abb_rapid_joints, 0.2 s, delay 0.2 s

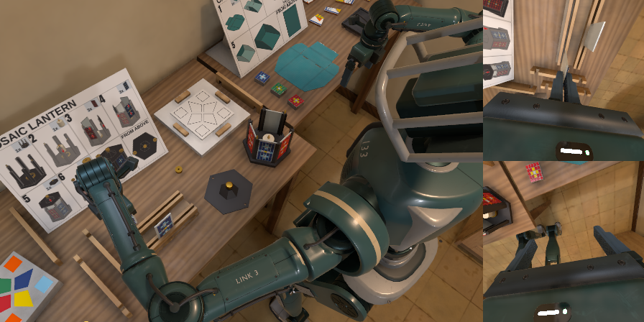R joints 101 74 -89 128 -81 97 -126, 342 -293 232, 0 0 -100, 0 -100 0, 110. L joints 91 78 -89 88 90 -92 -74, 435 492 185, 0 0 -100, -100 -9 0, 5. Torso joints 384. Base. Camera 18 544 1039, 34 -38 -86, -67 -74 6
T_ROB_R: MoveAbsJ [100.8,74.1,-88.8,127.5,-80.6,97.3,-125.9], vmax, fine, tool0;
T_ROB_R: g_MoveTo 110.0;
T_ROB_L: MoveAbsJ [91.1,77.6,-88.9,88.1,90.2,-92.0,-74.4], vmax, fine, tool0;
T_ROB_L: g_MoveTo 4.7;
Set_torso [383.7];
Set_base [0.0,0.0,0.0];

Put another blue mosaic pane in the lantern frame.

T_ROB_R: MoveAbsJ [100.8,74.1,-88.7,127.5,-80.4,97.4,-126.0], vmax, fine, tool0;
T_ROB_L: MoveAbsJ [99.3,75.7,-88.8,90.8,92.4,-100.1,-66.8], vmax, fine, tool0;
T_ROB_L: g_MoveTo 0.0;
